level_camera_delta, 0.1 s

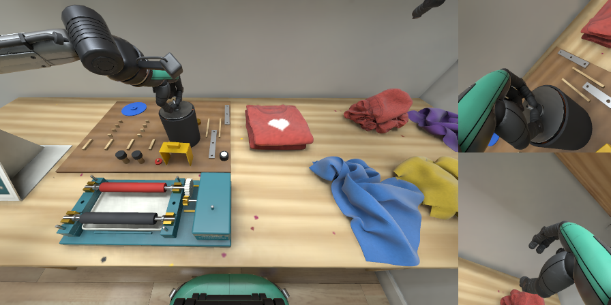R 323 20 370, 9 86 49, 16 -50 85, 48, tips 15 15 125, 24 78 126, 6 79 126, -10 40 66, -21 39 59. L -150 246 376, -2 99 12, -26 11 -96, 0, tips 17 -37 106, 19 -53 108, 7 -45 63, -10 -42 56, -22 -42 51. Base. Head 0 34. Camera 373, 0 76 65, 100 0 0

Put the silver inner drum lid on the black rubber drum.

R500500500500500500499t500499500i500500500m500500500r500500500l500500499 L499500497500500500501t501495497i501505497m500500500r500500500l500500500 B500500500
